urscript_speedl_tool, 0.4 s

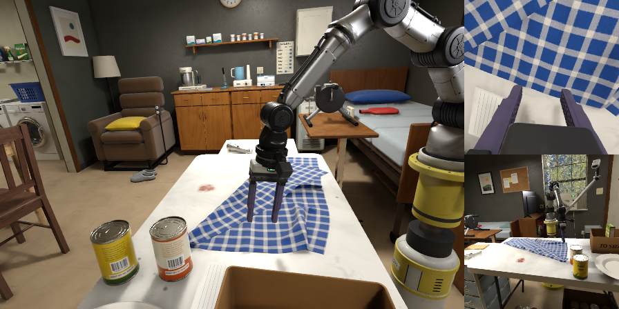R 50 340 497, -15 99 -3, 99 15 8, 48. Camera 419, -2 34 94, 100 6 0

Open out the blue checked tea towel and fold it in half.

speedl(in_tool([-0.067, 0.204, 0.002, -0.22, 0.02, -0.19]), a=5)
rq_move(112)
